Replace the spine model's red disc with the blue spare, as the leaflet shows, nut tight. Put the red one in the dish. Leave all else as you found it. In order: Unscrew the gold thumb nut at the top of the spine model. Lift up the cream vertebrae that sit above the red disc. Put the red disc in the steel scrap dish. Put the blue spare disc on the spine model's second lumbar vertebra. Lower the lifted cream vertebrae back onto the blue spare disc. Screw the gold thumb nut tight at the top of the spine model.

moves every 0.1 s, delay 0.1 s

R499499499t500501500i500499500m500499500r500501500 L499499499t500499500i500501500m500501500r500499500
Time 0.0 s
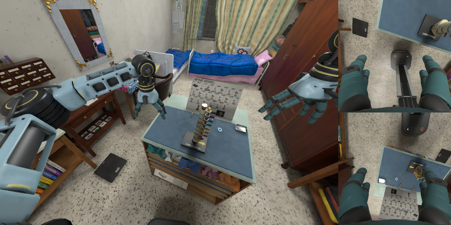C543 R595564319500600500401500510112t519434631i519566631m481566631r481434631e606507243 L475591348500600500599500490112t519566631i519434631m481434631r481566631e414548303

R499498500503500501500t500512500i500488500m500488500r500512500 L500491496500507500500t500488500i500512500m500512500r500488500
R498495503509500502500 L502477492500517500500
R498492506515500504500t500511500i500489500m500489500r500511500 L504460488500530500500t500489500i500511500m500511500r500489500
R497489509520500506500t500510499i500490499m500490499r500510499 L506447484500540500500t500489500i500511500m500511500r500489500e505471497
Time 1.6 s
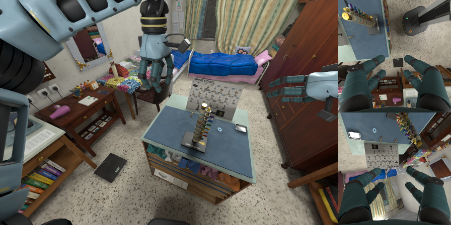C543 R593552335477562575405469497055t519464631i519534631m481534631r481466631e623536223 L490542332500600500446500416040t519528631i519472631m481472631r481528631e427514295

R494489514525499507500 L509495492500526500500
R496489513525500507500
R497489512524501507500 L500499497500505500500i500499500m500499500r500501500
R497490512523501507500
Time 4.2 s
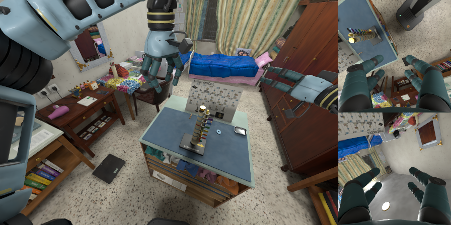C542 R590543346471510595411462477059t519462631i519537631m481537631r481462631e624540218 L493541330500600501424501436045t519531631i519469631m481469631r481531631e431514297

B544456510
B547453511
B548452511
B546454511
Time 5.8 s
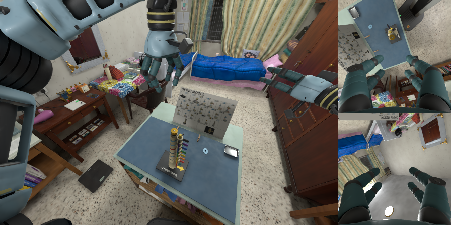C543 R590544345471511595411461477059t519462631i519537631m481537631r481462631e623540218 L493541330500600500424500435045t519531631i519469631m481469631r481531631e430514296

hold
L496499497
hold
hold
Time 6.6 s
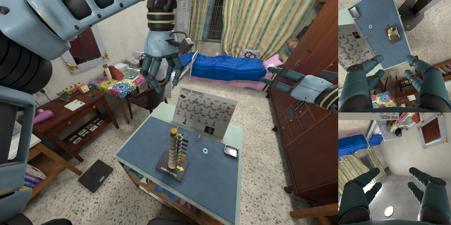C543 R590544345471511595411461477059t519462631i519537631m481537631r481462631e623539218 L493541330500600500424500436045t519531631i519469631m481469631r481531631e430514296

R498513498e501516502 L498513498e501515500
R498521499e501524502 L498522499e502523501
R498528499e501528502 L499528499e500527501
R499531499e501530501 L499532499e499529502
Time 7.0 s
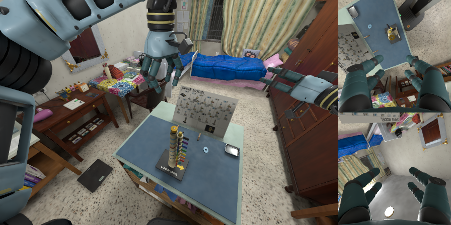C543 R590544345471511595411461477059t519462631i519537631m481537631r481462631e624538218 L493541330500600500424500436045t519531631i519469631m481469631r481531631e430513296

R498530499e501529501 L499530499e499528501
R498527498e501528501 L498528499e500527501
R498526498e500527502 L498526498e501527501
R498526498e500528501 L498526498e501527501
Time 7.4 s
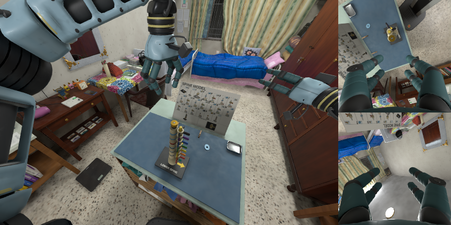C543 R590546345471510595411461477059t519462631i519537631m481537631r481462631e624539218 L493543330500600500424500436045t519531631i519469631m481469631r481531631e429513296

R499525499e500528502 L498525499e502527500
R499526499e501529502 L499526499e502527500
R499525499e500528502 L499526499e502527500
R498527499e501529501 L499527499e501528500
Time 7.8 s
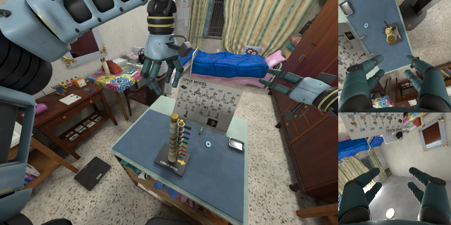C543 R590546345471511595411461477059t519462631i519537631m481537631r481462631e624539218 L493542330500600500424500436045t519531631i519469631m481469631r481531631e429513296

R498527499e500529502 L498527499e501528500
R498527499e501530501 L498527499e501529500
R498524498e500529501 L498524499e502528500
R498518498e500526501 L499519498e503523499
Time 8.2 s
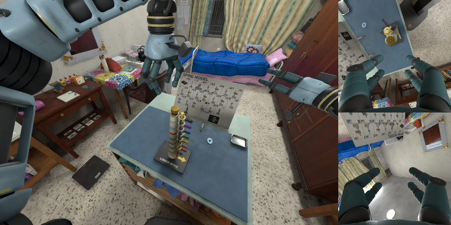C543 R590546345471511595411461477059t519462631i519537631m481537631r481462631e624538218 L493542330500600500424500436045t519531631i519469631m481469631r481531631e429513296

R498510498 L499511498e503515499
hold
hold
R499500499
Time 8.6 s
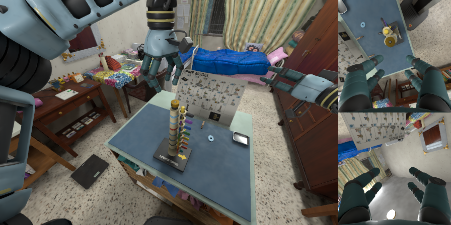C543 R590544345471511595411461477059t519462631i519537631m481537631r481462631e623539218 L493540330500600500424500435045t519531631i519469631m481469631r481531631e430513296

hold
hold
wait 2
R497499498500500502500
R495499498499499506500
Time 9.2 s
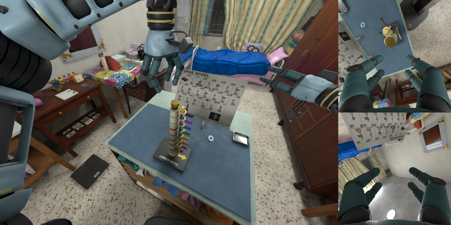C543 R590544345471511595411461477059t519462631i519537631m481537631r481462631e623539218 L493541330500600500424500436045t519531631i519469631m481469631r481531631e430514296

R493498498498499511500
R491498498497498517500
R490497497496498523500
R488496497496498529500
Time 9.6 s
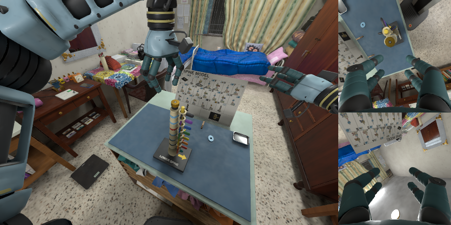C543 R588544345469509595416451477059t519462631i519537631m481537631r481462631e624540218 L493541330500600500424500436045t519531631i519469631m481469631r481531631e430514296

R488494497495498534500
R489493498494498539500
R491493499492499542500
R493495500490500546500e502506504
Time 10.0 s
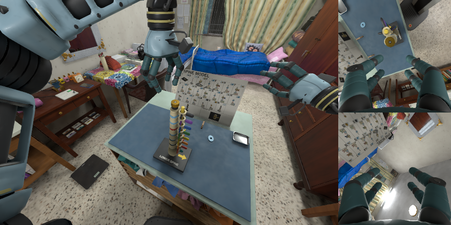C543 R585542344465502594440423479059t519462631i519538631m481537631r481462631e624542218 L493541330500600500424500436045t519531631i519469631m481469631r481531631e430514296

R496497501488501548500e502508505
R498501502487503550500e502511506
R500505503484504550500
R501511504482504550500e502509507
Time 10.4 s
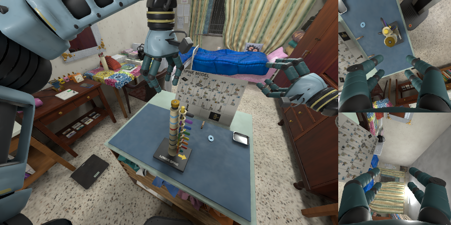C543 R584541345466496594488401491059t519462631i519538631m481538631r481462631e625544219 L493541330500600500424500436045t519531631i519469631m481469631r481531631e430514296

R500517504480504549500e502510506
R497522503478504548500e502511507
R493526501476504545500e501508508
R489529499475503542500e502507506
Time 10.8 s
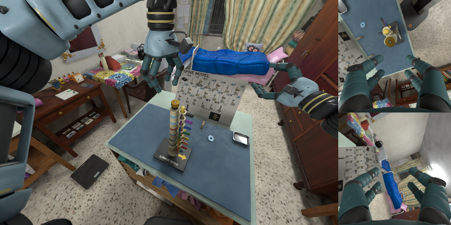C543 R584545346472499596544411512059t519462631i519538631m481538631r481462631e625547221 L493541330500600500424500436045t519531631i519469631m481469631r481531631e430514296

R486529496475501538500e502507506
R483529494476500534500
R481526493478499530500
R480523492480499525500
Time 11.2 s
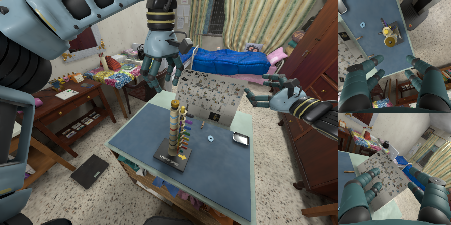C543 R581555346472514595578446531059t519462631i519538631m481538631r481462631e625549223 L493541330500600500424500436045t519531631i519469631m481469631r481531631e430514296

R481519492483499521500
R484514493487498516500
R488509494491498511500
R492505496494499507500
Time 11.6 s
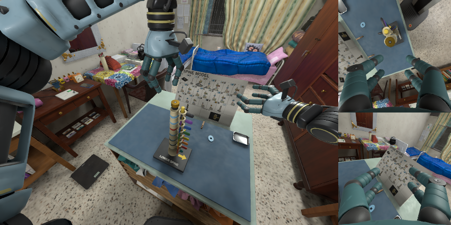C543 R575563344465525590588476541059t519462631i519538631m481538631r481462631e625550224 L493541330500600500424500436045t519531631i519469631m481469631r481531631e430514296

hold
R497500498499500501500
hold
hold
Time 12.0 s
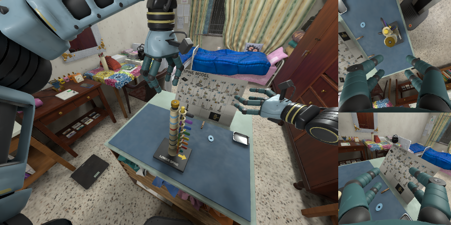C543 R573564343463527589589484542059t519462631i519538631m481538631r481462631e625550224 L493541330500600500424500436045t519531631i519469631m481469631r481531631e430514296

R499499499 L504507497t500499500i500501500m500501500r500499500
L509515495
L514523493
L514526492
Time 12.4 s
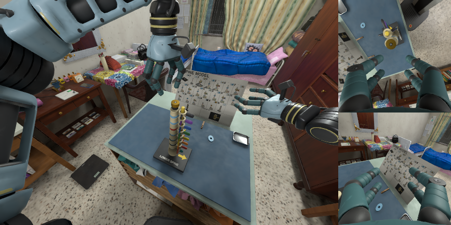C543 R573564343463527589589483542059t519462631i519538631m481538631r481462631e626550224 L495544329500600500424500435044t519530631i519470631m481470631r481530631e430514296

L512525493
L508522495
L503516496
L501511498
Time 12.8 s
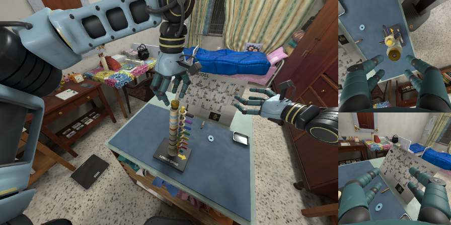C543 R573564343463527589589483542059t519462631i519538631m481538631r481462631e625550224 L499552327499600500424500435044t519530631i519470631m481470631r481530631e431517298

L499506498
hold
hold
Lt500494500i500506500m500506500r500494500
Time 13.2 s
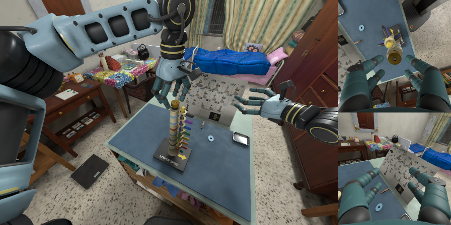C543 R573564343463527589589483542059t519462631i519538631m481538631r481462631e625550224 L499554327500600500424500436044t519530631i519470631m481470631r481530631e431518299

Lt500488500i500513500m500513500r500487500
Lt500488500
Lt500495499i500507498m500507498r500493498
Lt500482493i500527488m500527488r500473488
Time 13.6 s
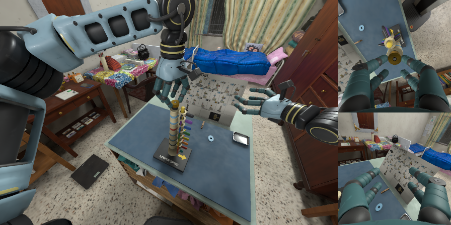C543 R573564343463527589589483542059t519462631i519538631m481538631r481462631e625550224 L499554327500600500424500436024t519520631i519480632m481480631r481520631e431518299

Lt500470483i500543471m500542472r500458472
Lt500463476i500550458m500546460r500454460
Lt500465477i500548460m500534470r500466470
Lt500466479i500548462m500533472r500467472
Lt500467480i500547463m500532473r500468473
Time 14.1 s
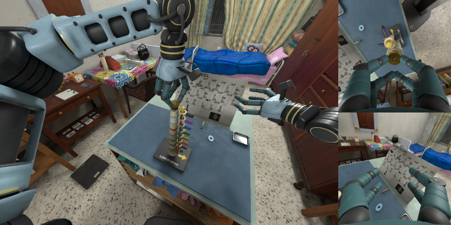C543 R573564343463527589589483542059t519462631i519538631m481538631r481462631e626550224 L499554327500600500424500436019t519517629i519482630m481495625r481505625e431518299

Lt500467481i500547464m500532474r500468474
Lt500468481m500531474r500469474
Li500546465m500531475r500469475
L498499499500495500500t500469482i500545466m500530476r500470476
L497499498500486500500
L496499495500470499500e497493495
L495499493500451499500e495489492
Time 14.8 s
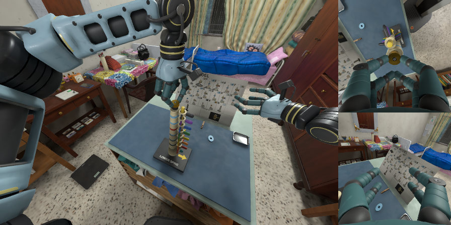C543 R573564343463527589589483542059t519462631i519538631m481538631r481462631e626550224 L499554327500600501429500429019t518517629i519482630m481495625r481505625e430518299

L494498490499436499500e494486490
L496498488499428500500e495485489
L498498487499425500500e498484488
L501499487500424500500e500483487
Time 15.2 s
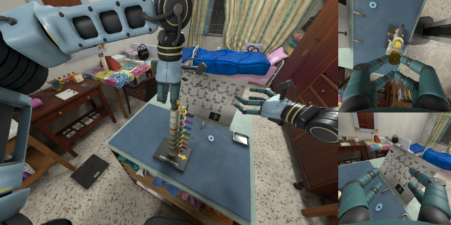C543 R573564343463527589589483542059t519462631i519538631m481538631r481462631e626550224 L498554324500600500491500400019t518517629i519482630m481495625r481505625e428514296

L503499488500424500500e503483487
L505499489500425500500e506483487
L507499491500425499500e509483486
L509498493500425499500t500470483i500545467m500530477r500470477e511483485
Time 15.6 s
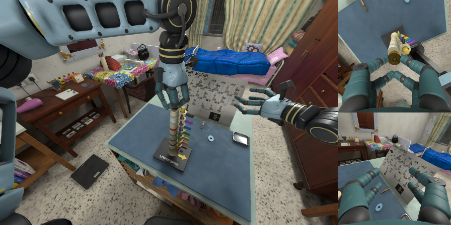C543 R573564343463527589589483542059t519462631i519538631m481538631r481462631e626550225 L499554320499600500570500429019t518517629i519482630m481495625r481505625e429508291

L510498495500425499500e514483485
L511498497500425500500e517484486
L510499500500425500500e519485485
L510499502501425500500t501470484i500544468m500529477r500471477e520486485
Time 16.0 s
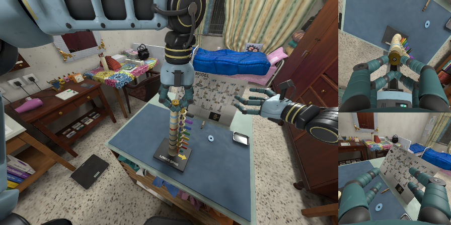C543 R573564343463527589589483542059t519462631i519538631m481538631r481462631e626550224 L503554319500600500600500507019t518517629i519482630m481495626r481505626e433502286

L509499505501425500500t501471484i500544469m500529478r500472478e521487485
L508498507501425500500m500528478
L505498509501425499500t500471485i500543470m500528479r500472479e517495493
L503498510501425499500e512500499
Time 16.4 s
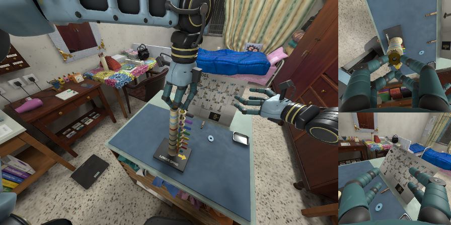C543 R573564343463527589589483542059t519462631i519538631m481538631r481462631e625550225 L506554321499600500559501581019t519517629i519482630m481495626r481505626e440498282

L501499511501425500500e509502502
L498499511500425500500e507502503
L496499510500425500500t500472486i500542471m500527480r500473480e504503504
L493499509500425500500e500504505
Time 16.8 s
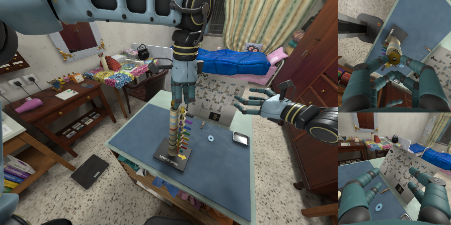C543 R573564343463527589589483542059t519462631i519538631m481538631r481462631e625550225 L507554325500600500477500597019t519517630i519482630m481495626r481505626e443498281

L491499508501425500500e498503504
L490499506501424500500e497501502
L488499504500424500500t500485494i500524489m500515491r500486491e495501501
L487499502500425500500t500499500i500499500m500501500r500499500e496498497
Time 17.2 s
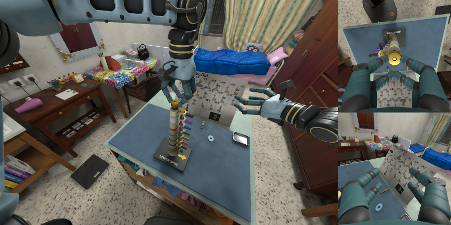C543 R573564343463527589589483542059t519462631i519538631m481538631r481462631e625550224 L505554328500600500411500545019t519517630i519482630m481495626r481505626e442498282

L489499500500438500500t500502500i500498500m500498500r500502500
L493499499500461500500t500504500i500496500m500496500r500504500
Lt500511500i500490500m500485502r500515502
L498499499500495500500t500513500i500488500m500482503r500518503
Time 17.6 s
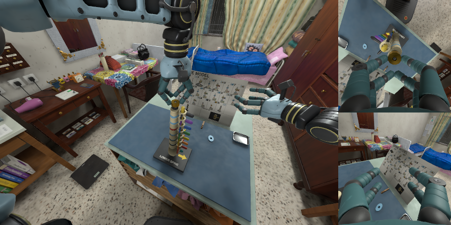C543 R573564343463527589589483542059t519462631i519538631m481538631r481462631e626550224 L502554328500600500402500482026t518521630i519479631m481492627r481508626e441497280

Lt500509501i500492501m500482504r500518504
Lt500503501m500488503r500512503
L499500499500504500500m500492502r500507502
L503499498500525500500i500501500r500504501
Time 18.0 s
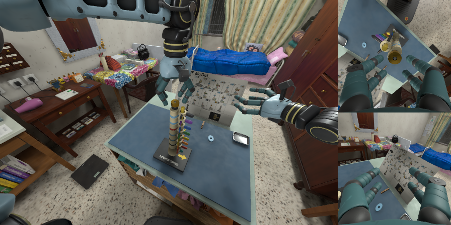C543 R573564343463527589589483542059t519462631i519538631m481538631r481462631e625550224 L501554328500600500402500480046t518531631i519469631m481474631r481526631e441497280

L507498498500549500500t500499500
L509498497500567500500r500502500
L510498495500574500500
L509499493500576500500
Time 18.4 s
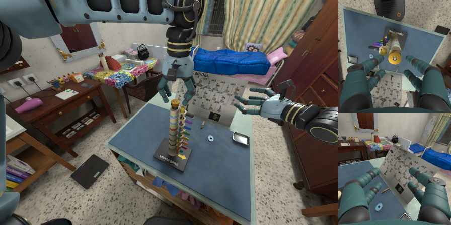C543 R573564343463527589589483542059t519462631i519538631m481538631r481462631e625550225 L504553328500600500406500533044t518530631i519470631m481471631r481529631e441499283

L507499490500577500500
L505499488500577500500e496511512
L502499487500577500500e494510511
L500499487500577500500e493510510
